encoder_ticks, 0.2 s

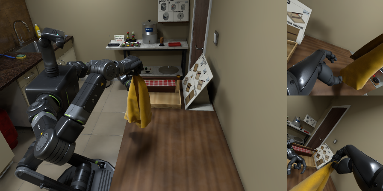R joints 110 58 -65 108 106 -50 7, 466 -116 440, 34 47 -81, 50 64 58, 0, tips 15 44 122, 23 55 124, 6 54 124, -10 43 56, -22 42 51. L joints 63 58 -68 122 55 -21 96, 460 47 177, -4 -93 -36, -100 4 0, 56, tips 15 -11 124, 24 -82 125, 6 -82 125, -10 -40 66, -21 -39 59. Torso joints 253. Base. Camera 519 -928 833, -3 84 -54, 100 0 -4
3302,2702,1303,3274,3251,1477,2132,0,15,44,122,23,55,124,6,54,124,-10,43,56,-22,42,51,2766,2709,1270,3439,2671,1804,3145,56,15,-11,124,24,-82,125,6,-82,125,-10,-40,66,-21,-39,59,253,0,0,2048

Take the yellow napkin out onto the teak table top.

3264,2693,1339,3233,3343,1460,2009,0,16,50,120,22,51,123,6,51,123,-11,42,56,-21,41,52,2746,2711,1276,3434,2668,1833,3152,54,15,-12,124,24,-82,125,6,-82,125,-10,-41,65,-21,-39,59,253,0,0,2048
